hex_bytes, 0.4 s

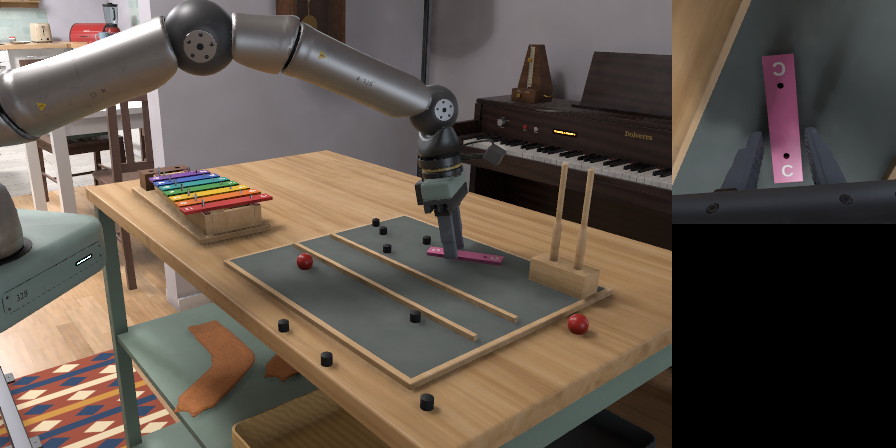R 192 360 936, 19 98 -8, -38 -1 -92, 38. Base. Camera 1186, 0 32 95, 100 0 0

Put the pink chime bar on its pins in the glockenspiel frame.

8077FF813800800800FFA800800800
